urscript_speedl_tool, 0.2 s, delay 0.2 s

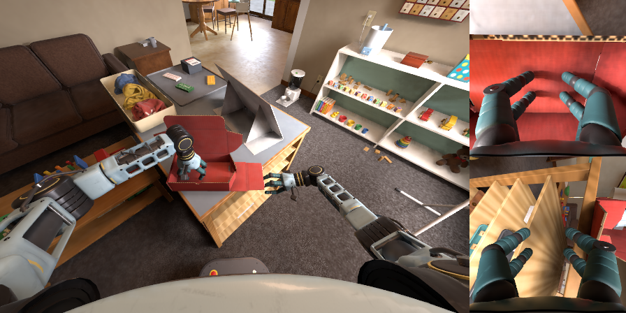R 141 659 331, -91 40 0, -40 -91 -1, 51, tips 19 -34 131, 19 34 131, -19 34 131, -19 -33 131. L -173 579 346, 0 100 1, -100 0 0, 40, tips 18 28 131, 19 -28 131, -19 -28 131, -19 28 131. Base. Head -3 53. Camera 1416, 0 80 60, 100 0 0

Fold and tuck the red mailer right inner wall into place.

speedl(in_tool([0.000, 0.000, 0.000, 0.00, 0.00, 0.00]), a=5) # right
rq_move(138) # right
set_thumb([0.000, 0.000, 0.000]) # right
set_index([0.000, 0.000, 0.000]) # right
set_middle([0.000, 0.000, 0.000]) # right
set_ring([0.000, 0.000, 0.000]) # right
speedl(in_tool([0.000, -0.001, 0.003, 0.00, 0.00, 0.00]), a=5) # left
rq_move(168) # left
set_thumb([0.000, -0.007, -0.001]) # left
set_index([0.000, 0.018, 0.000]) # left
set_middle([0.000, 0.019, -0.004]) # left
set_ring([0.000, -0.018, -0.004]) # left
set_base([0.000, 0.000, 0.00])
set_head([0.00, 0.00])
